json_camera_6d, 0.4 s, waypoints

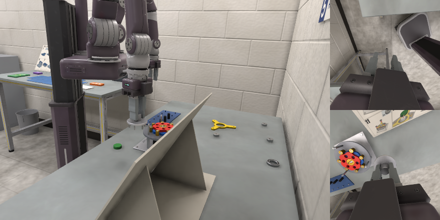R -91 17 739, -5 95 29, -57 21 -79, 24. L -79 -202 1462, -5 95 31, -62 21 -76, 40. Base. Camera 409, 4 -95 -31
{"right": {"position": [-0.091, 0.017, 0.739], "rotation": [0.818, 0.208, -0.536, -0.573, 0.213, -0.791], "gripper": 0.024}, "left": {"position": [-0.079, -0.202, 1.462], "rotation": [0.783, 0.231, -0.577, -0.619, 0.211, -0.756], "gripper": 0.040}, "base": [0.000, 0.000, 0.000]}

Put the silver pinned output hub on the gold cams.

{"right": {"position": [-0.026, -0.009, 0.816], "rotation": [0.919, 0.156, -0.362, -0.392, 0.264, -0.881], "gripper": 0.000}, "left": {"position": [-0.079, -0.202, 1.462], "rotation": [0.783, 0.231, -0.577, -0.619, 0.210, -0.757], "gripper": 0.040}, "base": [0.000, 0.000, 0.000]}
